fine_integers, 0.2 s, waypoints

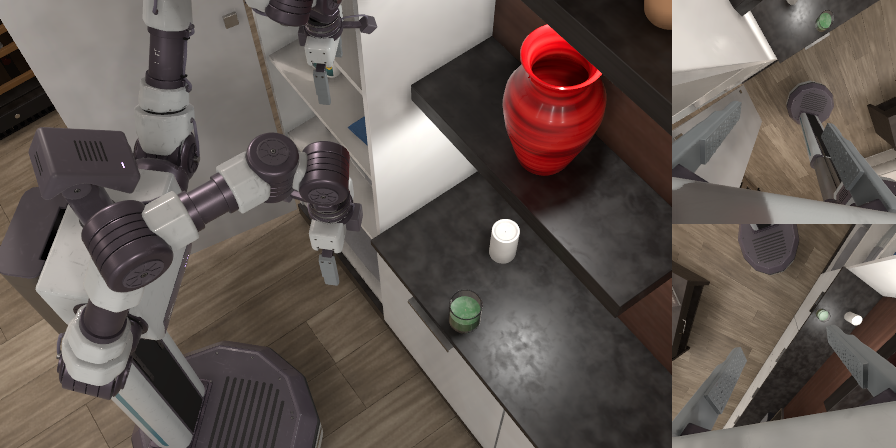R 446 32 769, 0 0 -100, 0 100 0, 104. L 352 413 730, 0 0 -100, 0 -100 0, 104. Camera 685 -598 2037, -17 46 -87, 98 19 -9
44584,3194,76933,16,-31382,33,10400,35221,41303,73044,31399,16,-43,10400

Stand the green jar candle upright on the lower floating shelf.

44473,3212,76892,12,-31400,15,10400,34345,37964,71059,31398,13,-15,10400
